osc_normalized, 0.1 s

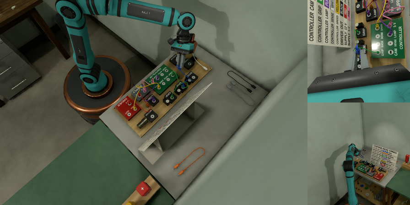R 579 435 159, 43 -41 -80, -89 -36 -29, 11. Camera 1059 23 1019, -39 18 -90, 55 84 -7

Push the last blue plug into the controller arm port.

[-0.025, -0.044, -0.013, -0.062, 0.060, 0.047, 1.00]
